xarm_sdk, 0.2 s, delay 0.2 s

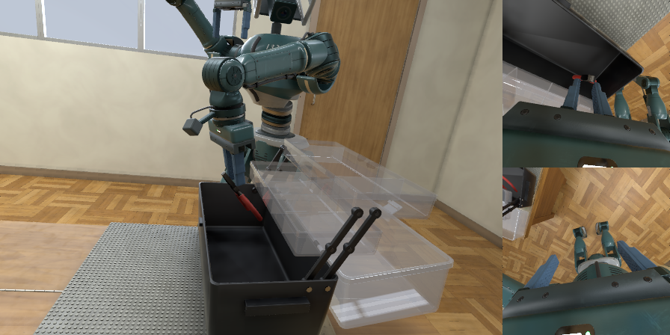R 289 12 504, 0 0 -100, 0 -100 0, 110. L 578 341 187, -23 8 -97, -34 -94 1, 23. Camera 1053 739 401, -76 -58 -29, -63 77 11
right.set_servo_cartesian([288.9, 11.8, 504.3, -179.9, 0.0, 0.0])
right.set_gripper_position(850)
left.set_servo_cartesian([578.4, 340.9, 187.3, 179.6, 13.8, -20.0])
left.set_gripper_position(180)

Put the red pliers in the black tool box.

right.set_servo_cartesian([288.5, 11.6, 504.6, -179.9, -0.1, 0.0])
left.set_servo_cartesian([569.0, 347.4, 157.5, 179.9, 16.8, -20.9])
left.set_gripper_position(0)
